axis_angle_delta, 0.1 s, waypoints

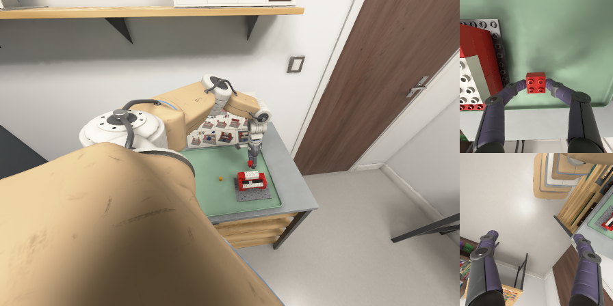R 282 -200 456, 0 0 -100, 0 100 0, 126, tips 0 -74 146, 0 74 147. L 429 446 47, 1 0 -100, 42 91 0, 27, tips 0 21 146, 0 -22 146. Base. Head 58 46. Camera 60 70 653, 37 59 -72, 84 -54 0

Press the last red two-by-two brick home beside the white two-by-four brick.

right position: 0.0 0.0 0.0; rotation: 0.66 -0.75 0.01 0.1
left position: 0.0 0.0 0.6; rotation: -0.20 0.81 -0.55 1.0; gripper: 1.2; thumb: 0.0 -0.9 -0.3; index: 0.0 1.2 -0.4
base: 0.1 0.0 0.0
